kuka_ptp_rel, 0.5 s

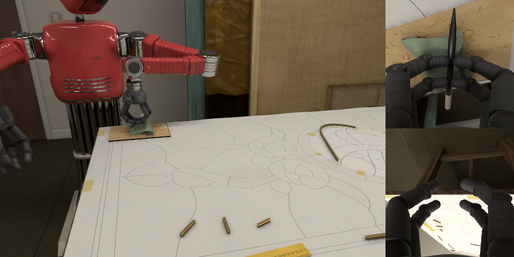R joints 89 13 -63 46 76 -81 -143, 750 -90 118, 21 32 -93, -97 16 -16, 32, tips 18 -24 147, 18 24 147, -18 24 147, -18 -24 147. L joints 78 59 -80 141 78 -93 154, 334 209 41, 0 -1 -100, -29 -96 1, 4, tips 18 11 130, 18 -9 130, -18 -10 130, -18 10 130. Torso joints 324. Camera 1407 220 458, -90 19 -39, 21 98 0

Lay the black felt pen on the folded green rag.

L: PTP_REL {A1 -2.56, A2 -1.91, A3 -2.16, A4 -0.49, A5 -4.89, A6 0.47, A7 1.52}
L: GRIP(0.0)
